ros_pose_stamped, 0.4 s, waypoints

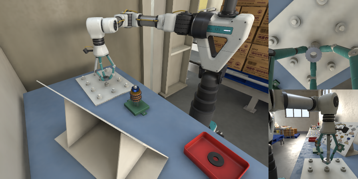R 492 -441 67, 0 0 -100, -98 -22 0, 33, tips 0 -22 198, 20 12 199, -20 12 199. Base. Camera 886 230 490, -56 -60 -57, -71 71 -6
pose: {position: {x: 0.4918, y: -0.4410, z: 0.0673}, orientation: {x: -0.781, y: 0.625, z: 0.000, w: 0.001}}
gripper: {position: 0.0327}
thumb: {thumb_x: 0.0000, thumb_y: -0.0220, thumb_z: 0.1980}
index: {index_x: 0.0201, index_y: 0.0116, index_z: 0.1988}
middle: {middle_x: -0.0200, middle_y: 0.0117, middle_z: 0.1988}
base: {forward: 0.0000, left: 0.0000, turn_left: 0.000}

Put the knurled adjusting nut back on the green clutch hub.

pose: {position: {x: 0.4985, y: -0.3160, z: 0.1565}, orientation: {x: -0.888, y: 0.460, z: -0.001, w: 0.002}}
gripper: {position: 0.0178}
thumb: {thumb_x: 0.0000, thumb_y: -0.0042, thumb_z: 0.1921}
index: {index_x: -0.0033, index_y: -0.0019, index_z: 0.1891}
middle: {middle_x: 0.0041, middle_y: -0.0030, middle_z: 0.1885}
base: {forward: 0.0001, left: 0.0002, turn_left: 0.000}
